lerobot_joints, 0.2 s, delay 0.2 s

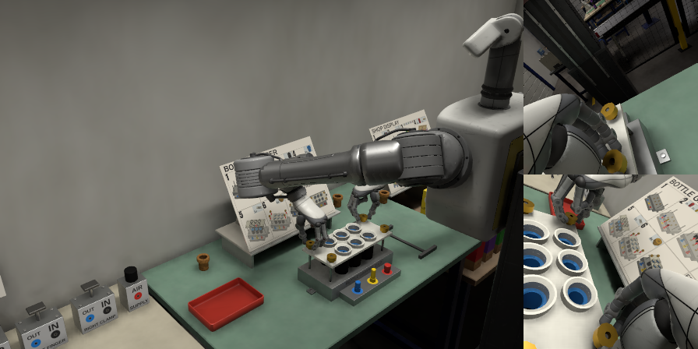R joints 26 53 -61 127 30 -55 31, 489 -139 147, -2 0 -100, 69 73 -1, 21, tips 15 31 134, 26 70 136, 6 68 134, -11 46 60. L joints 65 41 -82 98 110 -81 -104, 491 123 148, 0 -1 -100, 98 21 0, 22, tips 15 -32 134, 26 -70 135, 7 -70 135, -11 -47 60. Torso joints 913. Base. Camera -432 1122 1016, 69 -59 -42, -66 -75 -1
{"right_j1.pos": 26.2, "right_j2.pos": 52.5, "right_j3.pos": -60.6, "right_j4.pos": 126.7, "right_j5.pos": 29.5, "right_j6.pos": -55.2, "right_j7.pos": 30.8, "right_grip.pos": 21, "right_thumb_x.pos": 15.4, "right_thumb_y.pos": 31.3, "right_thumb_z.pos": 134.3, "right_index_x.pos": 26.3, "right_index_y.pos": 69.9, "right_index_z.pos": 135.5, "right_middle_x.pos": 6.0, "right_middle_y.pos": 67.7, "right_middle_z.pos": 134.4, "right_ring_x.pos": -11.2, "right_ring_y.pos": 46.4, "right_ring_z.pos": 59.9, "left_j1.pos": 65.1, "left_j2.pos": 40.9, "left_j3.pos": -81.6, "left_j4.pos": 98.2, "left_j5.pos": 109.7, "left_j6.pos": -80.7, "left_j7.pos": -104.5, "left_grip.pos": 21, "left_thumb_x.pos": 15.5, "left_thumb_y.pos": -31.6, "left_thumb_z.pos": 133.9, "left_index_x.pos": 25.6, "left_index_y.pos": -69.8, "left_index_z.pos": 135.1, "left_middle_x.pos": 6.9, "left_middle_y.pos": -69.7, "left_middle_z.pos": 134.6, "left_ring_x.pos": -10.9, "left_ring_y.pos": -46.7, "left_ring_z.pos": 60.1, "t1.pos": 913.3, "forward.pos": 0.0, "left.pos": 0.0, "turn_left.pos": 0.0}

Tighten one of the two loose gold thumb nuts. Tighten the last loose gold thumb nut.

{"right_j1.pos": 15.7, "right_j2.pos": 34.4, "right_j3.pos": -54.6, "right_j4.pos": 126.4, "right_j5.pos": -0.9, "right_j6.pos": -87.5, "right_j7.pos": 64.7, "right_grip.pos": 6, "right_thumb_x.pos": 17.1, "right_thumb_y.pos": 49.6, "right_thumb_z.pos": 128.5, "right_index_x.pos": 24.5, "right_index_y.pos": 60.2, "right_index_z.pos": 132.3, "right_middle_x.pos": 7.0, "right_middle_y.pos": 62.7, "right_middle_z.pos": 132.4, "right_ring_x.pos": -11.1, "right_ring_y.pos": 45.6, "right_ring_z.pos": 60.5, "left_j1.pos": 70.9, "left_j2.pos": 32.8, "left_j3.pos": -89.5, "left_j4.pos": 99.5, "left_j5.pos": 100.9, "left_j6.pos": -95.4, "left_j7.pos": -131.6, "left_grip.pos": 7, "left_thumb_x.pos": 16.4, "left_thumb_y.pos": -48.5, "left_thumb_z.pos": 129.1, "left_index_x.pos": 24.6, "left_index_y.pos": -64.4, "left_index_z.pos": 133.7, "left_middle_x.pos": 6.8, "left_middle_y.pos": -63.2, "left_middle_z.pos": 131.8, "left_ring_x.pos": -10.9, "left_ring_y.pos": -46.6, "left_ring_z.pos": 60.1, "t1.pos": 913.0, "forward.pos": -0.1, "left.pos": 0.0, "turn_left.pos": 0.0}
